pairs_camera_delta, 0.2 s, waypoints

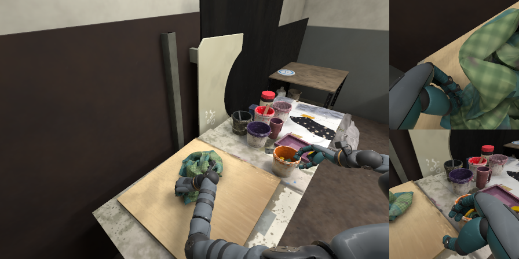R 439 135 794, -62 57 54, 9 -63 77, 35, tips 15 22 124, 23 72 125, 6 72 125, -10 40 66, -21 39 59. L -51 301 896, -12 78 62, 92 32 -21, 0, tips 15 -39 125, 24 -52 126, 6 -52 126, -10 -40 66, -21 -39 60. Camera 803, -3 -81 -58

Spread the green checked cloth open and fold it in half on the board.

R: position x=+0 y=+0 z=+0 thumb thumb_x=+0 thumb_y=+1 thumb_z=+0 middle middle_x=+0 middle_y=+0 middle_z=+0 ring ring_x=+0 ring_y=+0 ring_z=+0 little little_x=+0 little_y=+1 little_z=-1 | L: position x=-7 y=-20 z=-19 rotation rx=-0.1 ry=-0.1 rz=+0.0 thumb thumb_x=+1 thumb_y=-16 thumb_z=-5 index index_x=-2 index_y=+9 index_z=-3 middle middle_x=-1 middle_y=+9 middle_z=-4 ring ring_x=+0 ring_y=+0 ring_z=-2 little little_x=+0 little_y=+0 little_z=-2
